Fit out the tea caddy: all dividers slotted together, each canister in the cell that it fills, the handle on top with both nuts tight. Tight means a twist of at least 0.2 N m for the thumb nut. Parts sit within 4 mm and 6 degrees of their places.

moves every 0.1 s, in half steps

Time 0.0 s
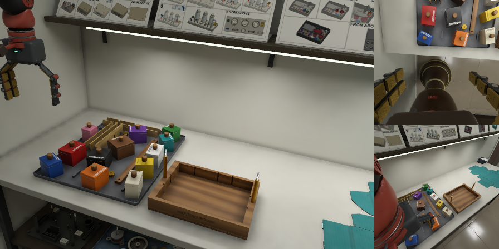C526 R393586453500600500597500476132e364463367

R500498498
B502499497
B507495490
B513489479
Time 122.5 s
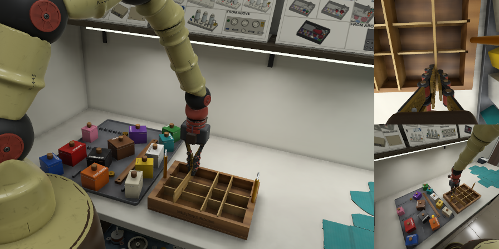C526 R513652472501600501406500534003e470499423

hold
hold
hold
R500496496
R500494496502500500500
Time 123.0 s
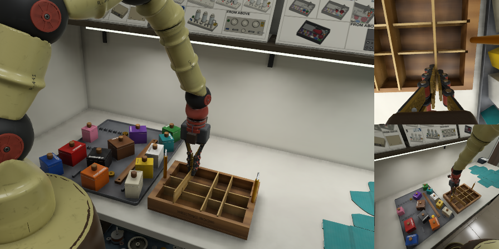C526 R513652472501600500406500534003e470499423

R498492496
R498488496504500498500
R498486496504500498500
R500484496506500499500
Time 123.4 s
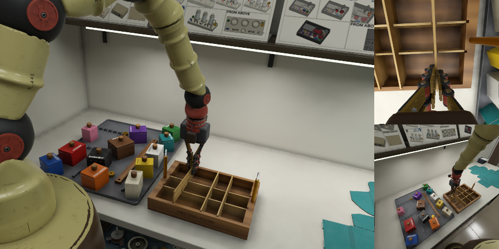C526 R513650472501600503406500534003e469497422

R500486496506500499500
R498488496506500499500
R498488496506500499500
R500486496506500497500
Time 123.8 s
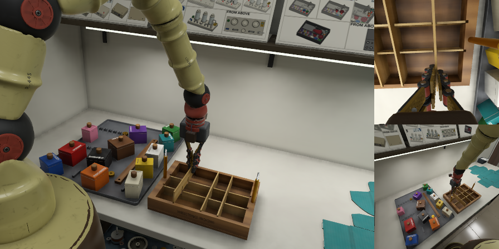C526 R513648472503600508406500534003e468495420

R500486496
R498488496504500498500
R498490496504500498500
hold
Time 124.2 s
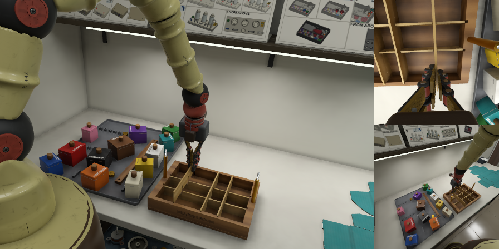C526 R513646472504599510406500534003e467493418

hold
R500496498
hold
hold
hold
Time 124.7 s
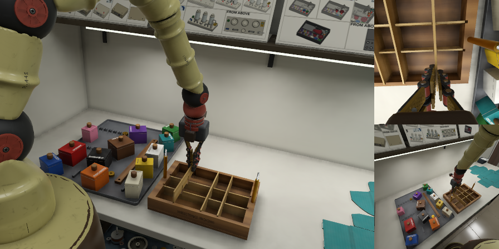C526 R513646472504599510406500534003e467493418

R500496498
R500496498502500500500
hold
R500498496
hold
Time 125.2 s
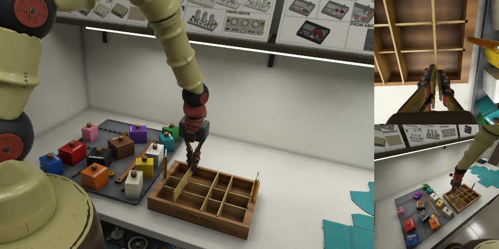C526 R513646472504599511406500534003e467493418

R500498498502500500500
R500498498502500498500
hold
R498496496502500498500
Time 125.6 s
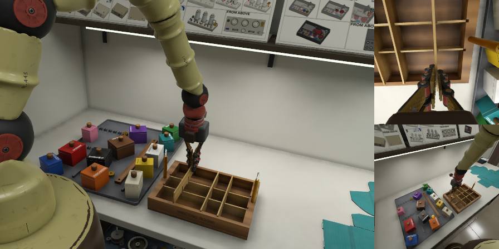C526 R513647472505599512406501534003e467493417

hold
R498498496502500500500
R498498496502500500500
hold
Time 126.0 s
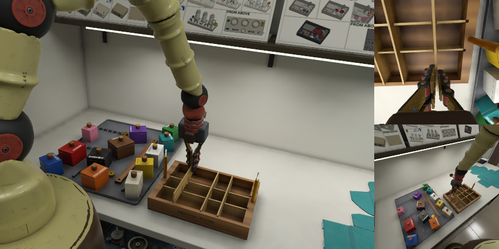C526 R513647472505599513406500534003e467493417

R500496496502500500500
hold
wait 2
R498498498
R498500498
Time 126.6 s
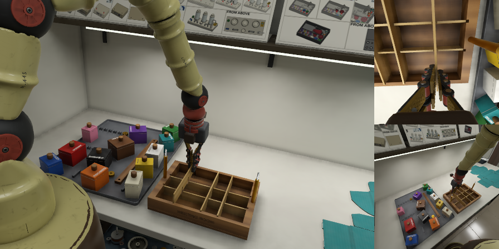C526 R513647471505599514406500534003e467493417

hold
R500500498
R500502498
hold
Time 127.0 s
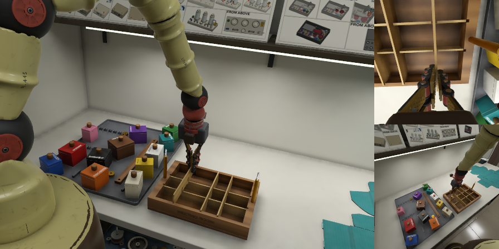C526 R513648472505599514406500534003e467494417

R500504496
R500502498
R498504496
R498502498
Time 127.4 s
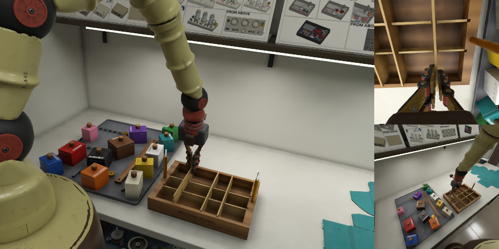C526 R513649472505599514406500534003e468494417

R498504496
R500504498
R500504498
R500504498
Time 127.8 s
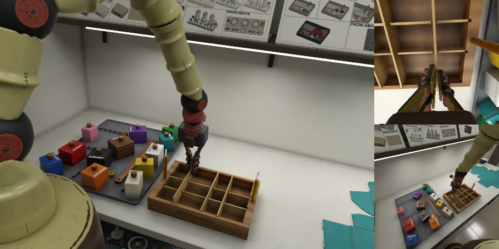C526 R513650472505599514406500534003e468495418

R498504498
R498504496
R498504496
R500504498
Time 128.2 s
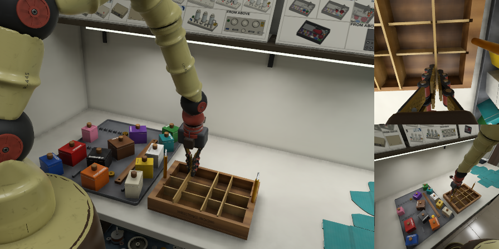C526 R513652471505599514406500534003e469496418

R500504498
R500504498
R498504498
R498504498
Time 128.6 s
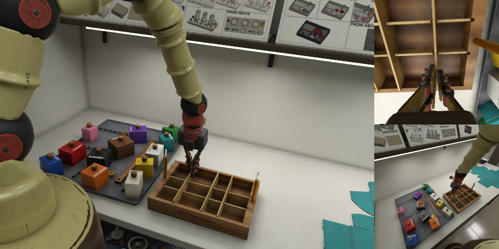C526 R513653472505599514406500534003e469497419

R500504498
hold
R500502496
R498500496
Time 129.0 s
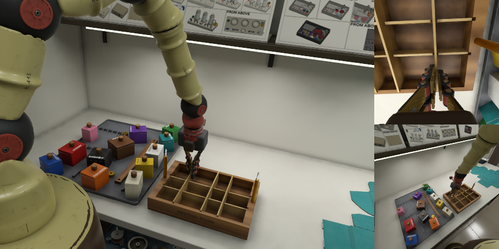C526 R513654472505599514406500534003e470498419

hold
R500496496
hold
hold
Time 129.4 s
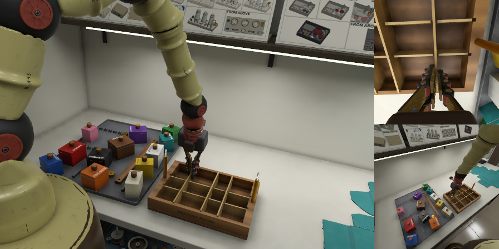C526 R513655471505599514406500534003e470498419

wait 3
R498498498500500500514
R498498498500500500510
hold
hold
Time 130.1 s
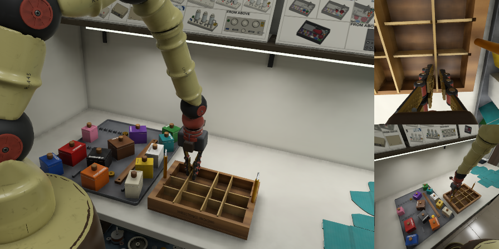C526 R513655472505599514406500534016e470498420

hold
hold
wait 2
R498474496
R498448498498498500506
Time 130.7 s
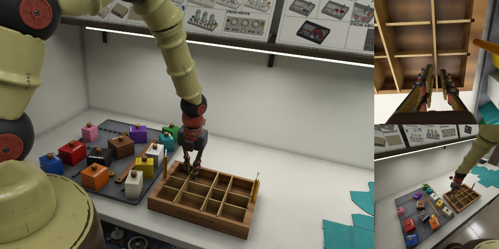C526 R513652471505599514406500534016e469497419

R498422502492492501500
R493414505483486504512
R482428512479478506500
R471448521481472506514
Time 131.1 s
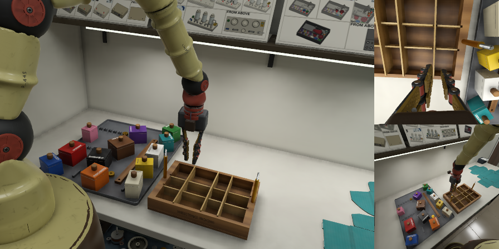C526 R510638473502600504403501524023e464490417

R459474525488466503500
R453486527494462501505
R447494524498462500500
R447494522500462500500
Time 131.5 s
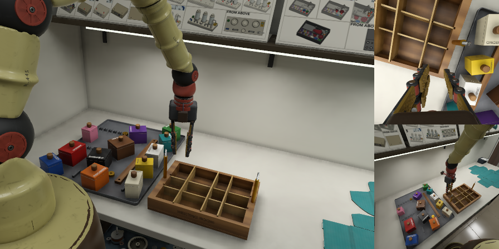C526 R501636479501600500400501499032e459488421

R446496516502462500500
R443498509500462502500
R439498505500462502500
R437498501500462502505
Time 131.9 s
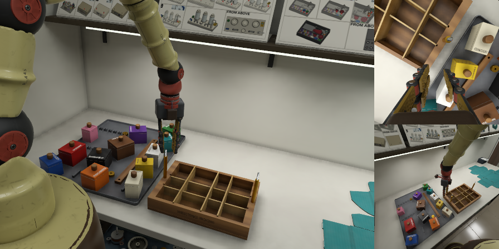C526 R489636482501600500404501472032e453487422

R436496497502462500500
R434496492502462500500
R435496490500462502500
R438502493500464502496
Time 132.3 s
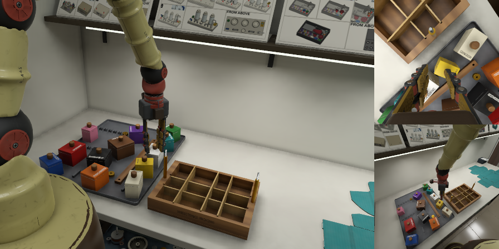C526 R476636481501600500415501448037e447484422

R448522496500470502500
R460546495500476500500
R476554497500486500507
R492544497
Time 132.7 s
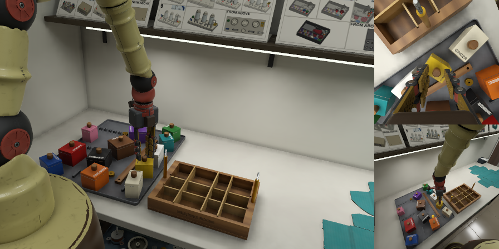C526 R469645481501600500423501436034e444488426

R500522496
R501506494
hold
hold
